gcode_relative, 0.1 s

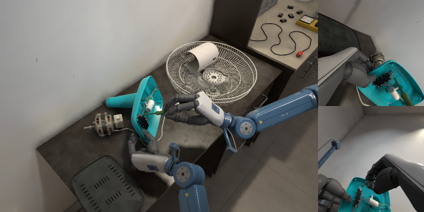R 694 -57 926, 76 56 -32, 33 8 94, 3, tips 18 53 176, 33 72 176, 8 83 178, -14 61 79, -31 60 72. L 763 32 815, 81 -55 -18, -48 -82 32, 2, tips 23 -56 175, 33 -80 177, 8 -79 178, -14 -61 79, -31 -59 73. Camera 324 401 1636, 45 -48 -75, -72 -69 2

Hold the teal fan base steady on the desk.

T1 G91 G1 X0.4 Y0.5 Z0.9 A9.7 B6.5 C-3.2 S0.0
T2 G91 G1 X0.0 Y0.0 Z0.0 A0.0 B0.0 C0.0 S0.0
